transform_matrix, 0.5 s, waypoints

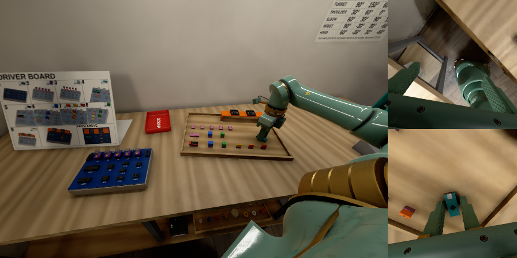R 323 -538 28, 0 0 -100, 5 -100 0, 28. L 451 359 237, 0 0 -100, 0 -100 0, 110. Base. Head -38 40. Camera 181 -52 413, 61 -47 -64, -61 -79 0
right matrix: 0.999 0.046 -0.002 0.323 0.046 -0.999 0.001 -0.538 -0.002 -0.001 -1.000 0.028; gripper: 0.028
left matrix: 1.000 0.001 0.000 0.451 0.001 -1.000 0.000 0.359 0.000 0.000 -1.000 0.237; gripper: 0.110
base: 0.000 0.000 0.000
head: -0.657 0.696

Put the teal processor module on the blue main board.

right matrix: 0.999 0.046 -0.001 0.323 0.046 -0.999 0.001 -0.537 -0.001 -0.001 -1.000 0.033; gripper: 0.000
left matrix: 1.000 0.001 0.000 0.452 0.001 -1.000 0.000 0.359 0.000 0.000 -1.000 0.237
